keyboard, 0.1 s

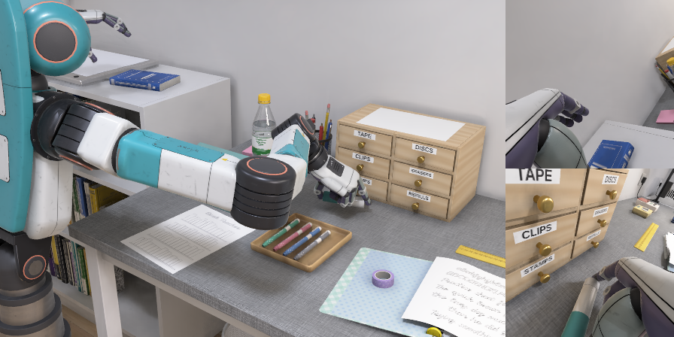R 202 614 1204, 8 93 37, 94 5 -34, 55, tips 17 -2 121, 22 107 118, 5 29 83, -9 31 78, -19 32 71. L -390 334 1586, 47 86 19, -80 50 -33, 93, tips 15 10 122, 21 -103 119, 4 -105 123, -13 -106 119, -28 -102 98. Camera 646, 0 41 91, 100 1 0

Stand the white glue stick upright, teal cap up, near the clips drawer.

R> f4 x15 thumb 0 0 1
